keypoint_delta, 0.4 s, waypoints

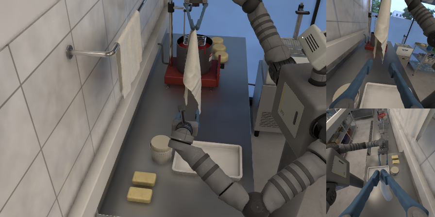R 126 591 1367, -6 66 -75, -100 2 9, 2. L 96 889 1148, 18 23 96, 98 0 -19, 52. Camera 1168, -1 60 80, 100 2 0

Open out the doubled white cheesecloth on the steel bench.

R487493492525496501534495494 L489501498501497498514496501
